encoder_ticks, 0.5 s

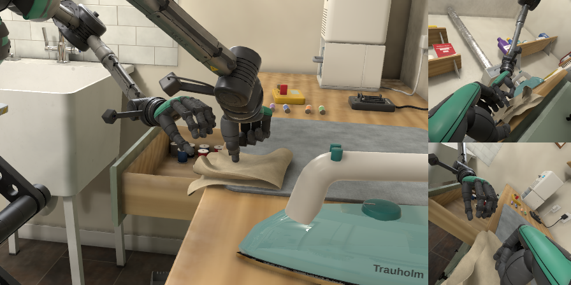R joints 115 10 -142 73 -162 -36 -100, 540 60 195, 1 22 -97, 3 97 22, 0, tips 21 44 80, 17 50 125, 6 44 74, -10 40 67, -22 39 60. L joints 16 71 -51 116 51 31 0, 447 137 193, 60 -60 -53, -37 38 -85, 31, tips 15 -24 124, 21 -70 125, 4 -70 125, -13 -71 121, -28 -73 109. Torso joints 245. Camera 607 -720 471, -13 94 -31, 99 15 3
3356,2157,436,2881,209,1643,912,0,21,44,80,17,50,125,6,44,74,-10,40,67,-22,39,60,2228,2861,1470,3367,2629,2397,2053,31,15,-24,124,21,-70,125,4,-70,125,-13,-71,121,-28,-73,109,245

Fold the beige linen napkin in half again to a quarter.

3372,2128,436,2856,214,1629,944,0,21,44,80,17,49,125,6,44,74,-10,40,67,-22,39,60,2228,2861,1470,3367,2629,2397,2053,31,15,-24,124,21,-71,125,4,-70,125,-13,-71,121,-28,-73,109,245
